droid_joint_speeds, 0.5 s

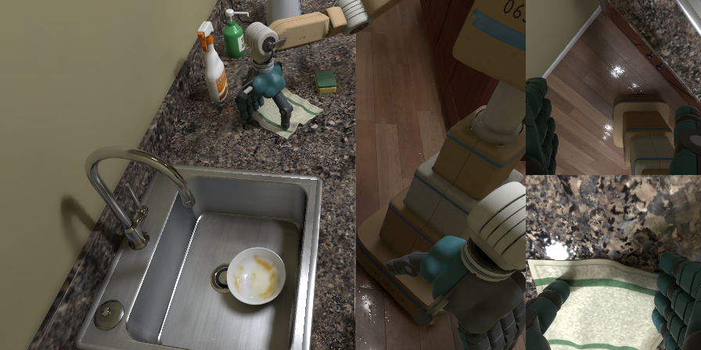R joints 19 41 80 -140 100 -106, 496 -490 897, 0 0 -100, 26 -97 0, 114, tips 0 -72 180, 43 69 183, 14 69 183, -14 69 183, -43 69 183. L joints 53 15 63 18 -115 99, 652 242 1037, 0 0 -100, 0 -100 0, 156, tips 0 97 180, 43 -93 183, 14 -93 183, -14 -93 183, -43 -93 183. Torso joints 629. Camera 974 258 1650, -32 -56 -77, -81 58 -8

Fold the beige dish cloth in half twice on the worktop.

[0.00, 0.00, 0.00, 0.00, 0.00, 0.00, 0.13, 0.000, -0.013, 0.001, 0.000, 0.012, 0.001, 0.000, 0.014, 0.000, 0.000, 0.014, 0.000, 0.000, 0.014, 0.000, 0.00, 0.00, 0.00, 0.00, 0.00, 0.00, 0.00, 0.000, 0.000, 0.000, 0.000, 0.000, 0.000, 0.000, 0.000, 0.000, 0.000, 0.000, 0.000, 0.000, 0.000, 0.000, 0.000]
